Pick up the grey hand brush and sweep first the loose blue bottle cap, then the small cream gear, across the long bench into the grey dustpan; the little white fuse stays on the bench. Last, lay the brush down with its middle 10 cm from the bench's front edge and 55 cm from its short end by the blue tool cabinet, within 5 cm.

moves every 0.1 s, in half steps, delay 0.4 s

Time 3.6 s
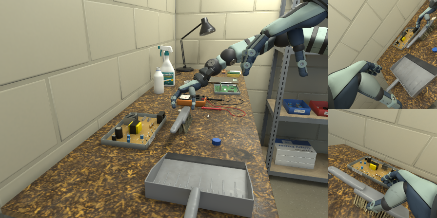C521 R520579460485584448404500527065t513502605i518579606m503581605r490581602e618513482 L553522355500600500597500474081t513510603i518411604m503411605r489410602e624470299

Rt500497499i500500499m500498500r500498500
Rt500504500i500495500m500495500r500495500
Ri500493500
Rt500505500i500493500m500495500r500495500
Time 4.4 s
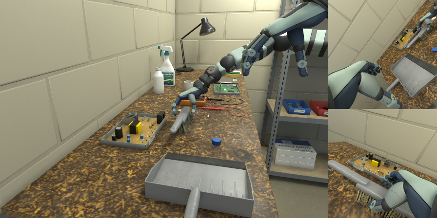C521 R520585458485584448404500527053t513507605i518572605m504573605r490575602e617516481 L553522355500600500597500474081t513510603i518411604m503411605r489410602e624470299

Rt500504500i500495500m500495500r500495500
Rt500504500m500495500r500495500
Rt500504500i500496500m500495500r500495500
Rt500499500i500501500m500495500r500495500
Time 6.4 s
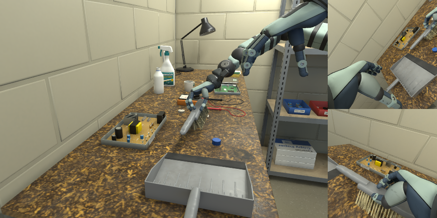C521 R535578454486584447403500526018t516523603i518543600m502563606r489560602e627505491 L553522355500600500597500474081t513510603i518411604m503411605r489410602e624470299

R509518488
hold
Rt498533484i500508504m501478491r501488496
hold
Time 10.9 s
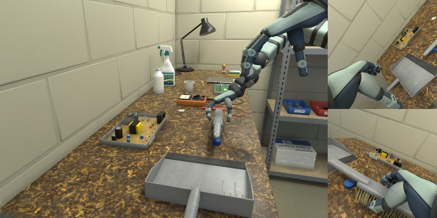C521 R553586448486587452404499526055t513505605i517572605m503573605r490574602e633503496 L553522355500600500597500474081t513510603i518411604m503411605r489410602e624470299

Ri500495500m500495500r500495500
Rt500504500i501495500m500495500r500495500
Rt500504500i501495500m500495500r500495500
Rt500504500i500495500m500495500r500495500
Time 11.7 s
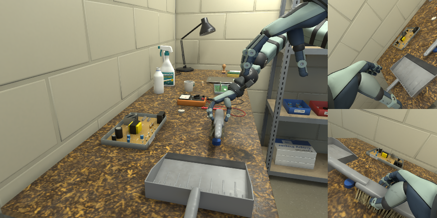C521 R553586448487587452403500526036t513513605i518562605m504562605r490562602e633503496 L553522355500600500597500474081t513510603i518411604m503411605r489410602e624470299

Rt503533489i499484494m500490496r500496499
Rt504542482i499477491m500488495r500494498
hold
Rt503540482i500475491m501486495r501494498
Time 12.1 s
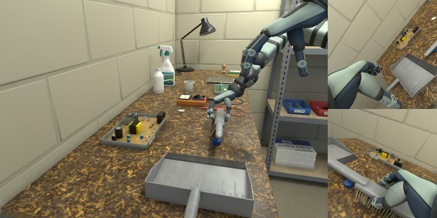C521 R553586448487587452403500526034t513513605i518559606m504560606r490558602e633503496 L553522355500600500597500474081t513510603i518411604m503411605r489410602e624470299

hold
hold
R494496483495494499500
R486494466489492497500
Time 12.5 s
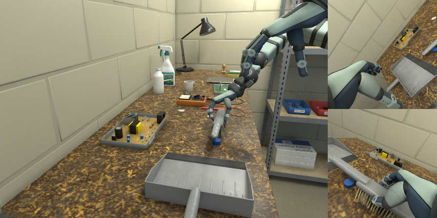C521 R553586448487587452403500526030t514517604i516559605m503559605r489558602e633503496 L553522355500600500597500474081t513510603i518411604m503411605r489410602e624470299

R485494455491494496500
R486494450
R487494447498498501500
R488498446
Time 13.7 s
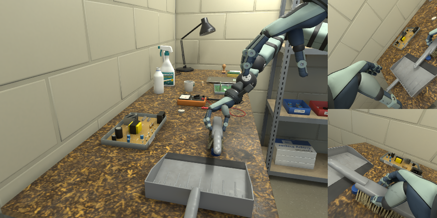C521 R546585425491584446402503521030t514516605i520558605m504559605r490557602e621505483 L553522355500600500597500474081t513510603i518411604m503411605r489410602e624470299

hold
hold
R508496516497504499500
R515496536495506499500
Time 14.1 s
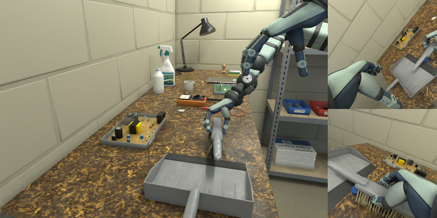C521 R545585420491584446402503521030t513516605i520558605m504559605r490557602e619505480 L553522355500600500597500474081t513510603i518411604m503411605r489410602e624470299

R521496550490508499500
R524498555487508498500
R520498549489506497500
R512496528493504497500
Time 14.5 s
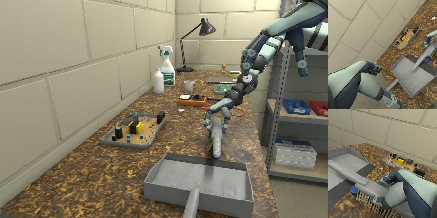C521 R545585422490583445403503523030t513516605i520558605m504559605r490557602e619505481 L553522355500600500597500474081t513510603i518411604m503411605r489410602e624470299

R496496474497502499500
R480498421m499487496
R472496393e447508427
R471492391e450508421
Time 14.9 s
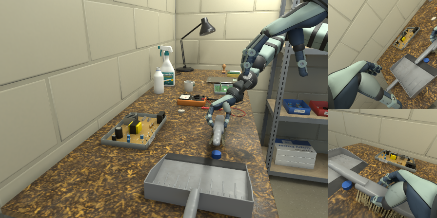C521 R549585433489579440404507527030t513516605i520558605m504559605r490557602e626506490 L553522356500600500597500474081t513510603i518411604m503411605r489410602e624470299

R475490396504500500500e454504413
R477486400508500498500e460498403
R480486414512502497500e469500406
R485488437512502497500e479500424
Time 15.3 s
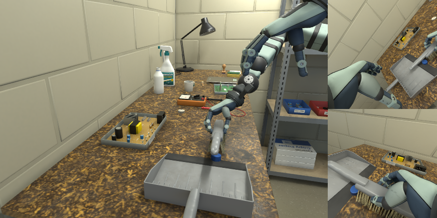C521 R544585416489579439404507527030t513516604i520558605m503559605r490557602e619507481 L553522355500600500597500474081t513510603i518411604m503411605r489410602e624470299

R495478477504500500500e495490468
R506462513497500502500e508480514
R511458533494500501500
R510460529494500501500
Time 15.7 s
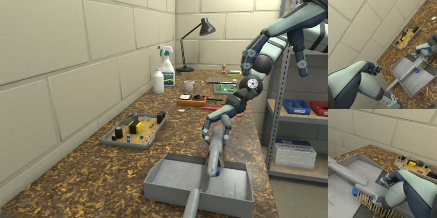C521 R539583395490584446404507529030t513516604i520558605m503559605r490557602e610507458 L553522355500600500597500474081t513510603i518411604m503411605r489410602e624470299

R508474516
R504490502498500501500i497475490
hold
hold
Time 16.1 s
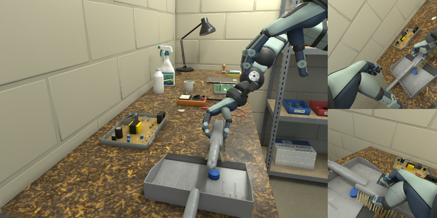C521 R539576398490582444404507528030t513516604i520558605m503559605r490557602e612503462 L553522355500600500597500474081t513510603i518411604m503411605r489410602e624470299

R502496515500502500500
R500496531501508502500
R494498548499514503500
R489498563499518503500
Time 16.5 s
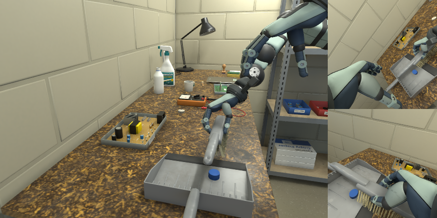C521 R539574399489581443404507528030t513517604i514559605m502559605r489556601e613501464 L553522355500600500597500474081t513510603i518411604m503411605r489410602e624470299

R484498582501524502500
R483496595502528503500
R483498599500530504500
R482498602502530503500t502540482m502487496
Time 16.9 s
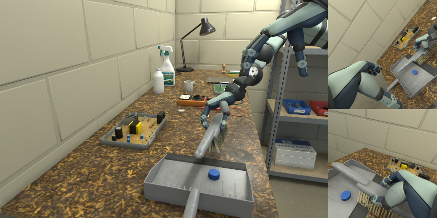C521 R538574406484581444407506535029t514517604i513559605m502558605r489556601e614501467 L553522355500600500597500474081t513510603i518411604m503411605r489410602e624470299

R481498600501530502500
R481496600502532503500
R481498600502532503500e506514522
R480496599502530503500
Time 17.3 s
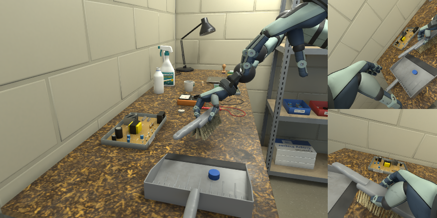C521 R533575426471581449416504554029t514517604i513559605m502558605r489556601e617501474 L553522355500600500597500474081t513510603i518411604m503411605r489410602e624470299

R482498597502530503500t501540482
R483498599502530503500
R482498597503530501500
R480498599503532501500
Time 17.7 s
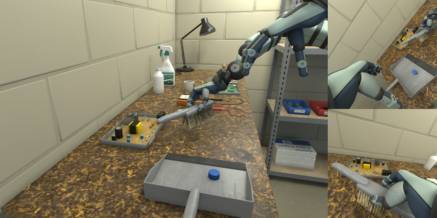C521 R528575448459581459430502572029t514517604i513559605m503558605r489556601e619502479 L553522355500600500597500474081t513510603i518411604m503411605r489410602e624470299

R481498596502530503500
R480496599502530503500
R480496599504530502500
R483496595504530502500
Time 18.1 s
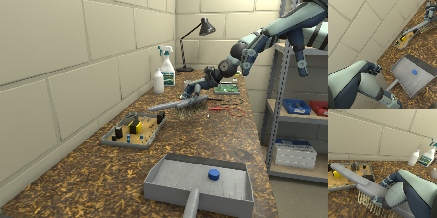C521 R523575470450581470448499586030t512517604i513558605m503559605r489556601e620504481 L553522355500600500597500474081t513510603i518411604m503411605r489410602e624470299

R484498589503530501500
R485498579503526501500t501540482
R490498557503518501500
R495496538503512501500
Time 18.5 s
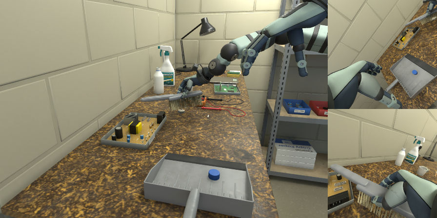C521 R518575494443581486471497596030t512517604i513558605m503559605r489556601e616511478 L553522355500600500597500474081t513510603i518411604m503411605r489410602e624470299

R499496526501510502500
R501496518501506502500
hold
hold
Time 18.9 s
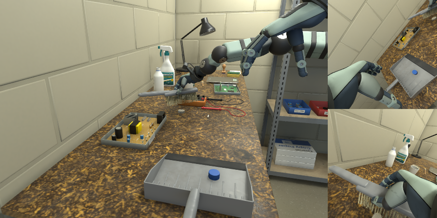C521 R514575507442581495484495599030t510516604i513558605m503559605r489556601e612518472 L553522355500600500597500474081t513510603i518411604m503411605r489410602e624470299

R507494500501502502500
hold
hold
Rt505540483i503474490r500496499
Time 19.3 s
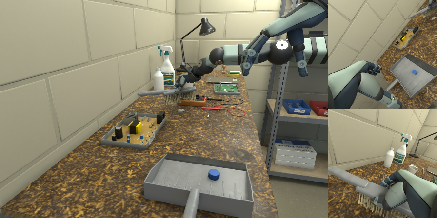C521 R513575510441581497488495599030t509516604i513558605m503559606r489557602e610526464 L553522355500600500597500474081t513510603i518411604m503411605r489410602e624470299

hold
R508502502498500504500i500476490m500486495
R505508504492502510500t509541482i493482493m499485494
R504518507491502512500
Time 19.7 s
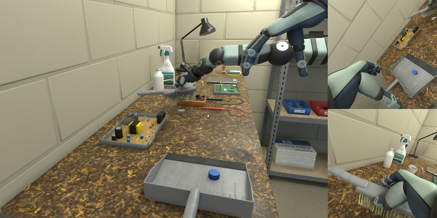C521 R513575510441581498489494599030t509516604i514558605m503559606r489557602e609527463 L553522355500600500597500474081t513510603i518411604m503411605r489410602e624470299

R503532505493502511500t514540483i500478491
R505534497
R506530482497500502500
R510518466t511541482r501498500
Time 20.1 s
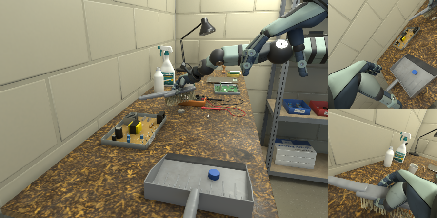C521 R513577511437578496490497599029t505517604i518557605m503560606r489556601e610526466 L553522355500600500597500474081t513510603i518411604m503411605r489410602e624470299

R517506447
R522494433498500501500
R523496425
R522498424497504499500
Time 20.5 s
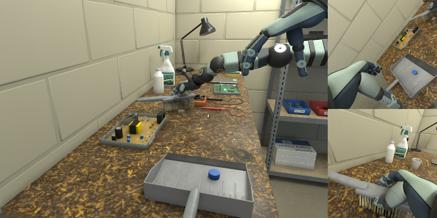C521 R512584509435575494490500600030t509516604i521557605m503559605r489554601e611530467 L553522355500600500597500474081t513510603i518411604m503411605r489410602e624470299

R518500421497508499500t509541481i496476490m501486495r500498500
R518498421496508500500
R518498421496506500500
R515498425497504499500r500497499
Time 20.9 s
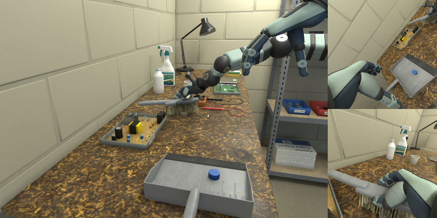C521 R516584495434575493491501600030t511516604i521558605m503559605r489554602e612521472 L553522355500600500597500474081t513510603i518411604m503411605r489410602e624470299

R514498423497502499500
R512498423497500499500
R510498424497500499500t504540482i500473489
R508500425497496499500
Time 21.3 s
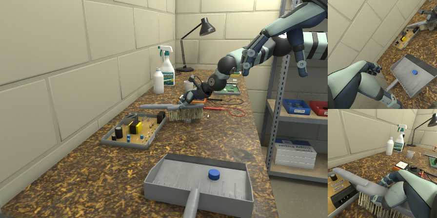C521 R519584478434575495496503600029t515517604i517559605m503559605r489553602e611519467 L553522355500600500597500474081t513510603i518411604m503411605r489410602e624470299

R507498423497490499500
R506498424497488499500t500540482m501489496r501499500
R504498425498486501500
R505498427500484500500t498540482i505473489
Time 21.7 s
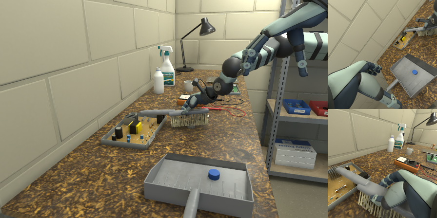C521 R520584461434575494496505600029t517517604i513559605m503557605r489551601e608519459 L553522355500600500597500474081t513510603i518411604m503411605r489410602e624470299

R505496427500482500500t496539482m501490497
R507496438500484500500
R505498450500488500500
R504498460500492500500t497539483i505472489m502489496r500496499
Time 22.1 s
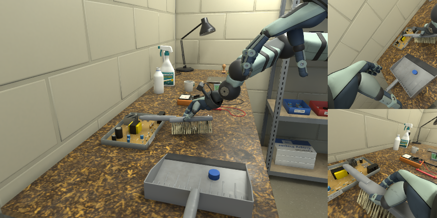C521 R521585442436575485485506599028t519517604i512559605m502557605r489552602e607518450 L553522355500600500597500474081t513510603i518411604m503411605r489410602e624470299

R504498465498492501500
R505496474498490501500
R503494486500490500500r501497499
R505494511500486500500
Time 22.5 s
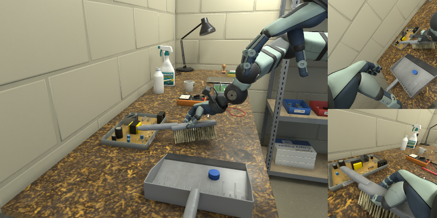C521 R521585431437575480477506597029t516517604i512559605m502557605r489553602e607518446 L553522355500600500597500474081t513510603i518411604m503411605r489410602e624470299

R505492539500476500500
R509490553500470500500t501540482i503473489r501495498
R516494542500466500500e522480590
R522496524500462500500i501474490
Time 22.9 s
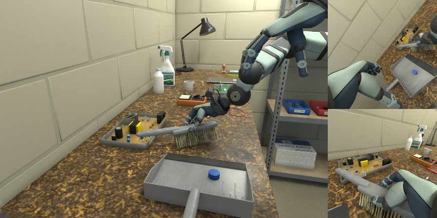C521 R521585426439575475470507595030t512516604i513558605m503558605r489554603e607518445 L553522355500600500597500474081t513510603i518411604m503411605r489410602e624470299

R524494516500462500500t508540483i497479492m500486495
R523496514500464500500t513540484i494484494
R523500514500464500500t510535485i496498499m500479492r501492497
R524502516500462500500
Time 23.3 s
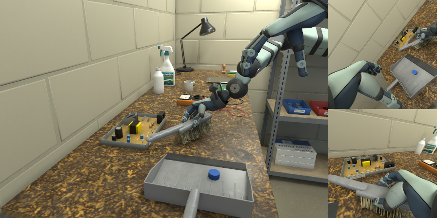C521 R524584434446575462449507586029t504516603i521555605m504559605r489554602e610512462 L553522356500600500597500474081t513510603i518411604m503411605r489410602e624470299

R523502519501462497500
R523502519501462497500t512534485i500501501
R522502517502462499500
R521500515500464500500t513534485i500503503
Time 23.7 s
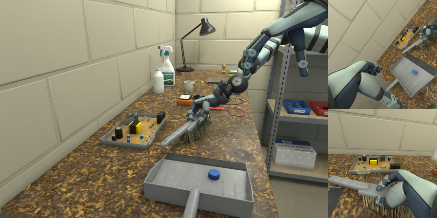C521 R528583436458575449427506569018t505521603i517539599m504564607r487558603e616509475 L553522355500600501597500474081t513510603i518411604m503411605r489410602e624470299

R520498514500466500500
R518498510502472499500
R512498509502480499500i500504502m500477491
R508498505500488500500
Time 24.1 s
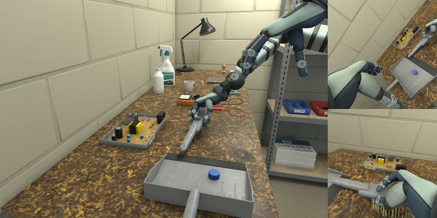C521 R534584440476575438410507543017t506521603i517538598m504564606r487557602e622508486 L553522355500600500597500474081t513510603i518411604m503411605r489410602e624470299

Rt512532487i500506503m501478492r502492497
Rt512532486i500505503
Rt512529489i500507504m502479493r502493498
Rt512528489i500508504
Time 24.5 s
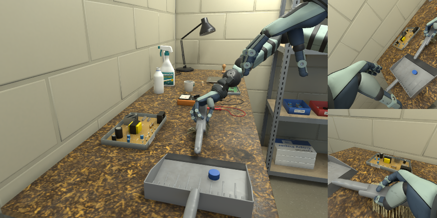C521 R536583441486575435404507529017t507521603i517538598m502564606r487557602e624509488 L553522355500600500597500474081t513510603i518411604m503411605r489410602e624470299

Rt512523492i500510505m501481493r502494498
R503500501t512529488i500507504m502479492r502493498
R509498504495500503500t511532486i500505503m503478491
R517498509486502508500t511534485i500504503m503477491r503492497
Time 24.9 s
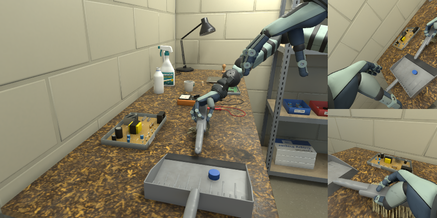C521 R536583441486575435404507527017t508521603i517538599m501564607r487557602e624509488 L553522355500600500597500474081t513510603i518411604m503411605r489410602e624470299

R524496513479502512500t510537483i500499501m503472490
R530494515474500516500
R529496513477500512500i499497500m505472490r503493498
R524502509482500509500
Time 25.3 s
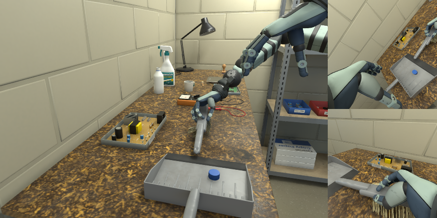C521 R537583442485572433404506527017t510522603i517539599m501565607r487557602e625509489 L553522355500600500597500474081t513510603i518411604m503411605r489410602e624470299

R519506500490500506500t505534482i499495498
R515512498
R510510497t505529488i500499500m506474490r503495498
Rt505527489i500502501
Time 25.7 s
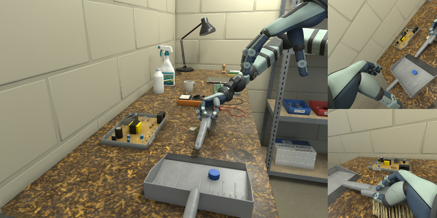C521 R543582444478557421404501528016t513524604i517540601m498564607r487555602e632517499 L553522356500600500597500474081t513510603i518411604m503411605r489410602e624470299

R502502499t505531487i500501501m505473490
Rt505526490i500505502m503474490r502495499
R502498499500500500500t506532486i500502502m502472489r501495498
R505490501496498505500t506528489i500505503m502473490
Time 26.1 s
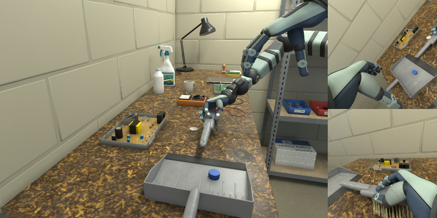C521 R545584444477555420404500528016t512523604i518539601m500564607r487556602e633519500 L553522355500600500597500474081t513510603i518411604m503411605r489410602e624470299

R507482503490498511500t505527490m503474490
R509482506487496513500t504525490m505475490r502496499
R509488506487496513500i500505502
R505498504491498508500t503525490r502497499
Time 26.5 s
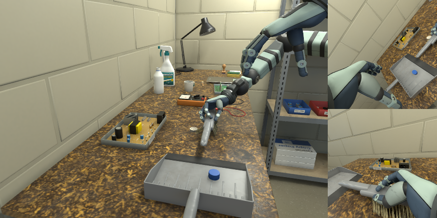C521 R545584444477555420404500528016t511523604i518539601m499564607r487556602e633519500 L553522355500600500597500474081t513510603i518411604m503411605r489410602e624470299

R503508501
R501510497t504528489i500504502m503473489r502496499
R502512499t505531487i500502501
R502506499t505535484i499500500m504471488r502495499
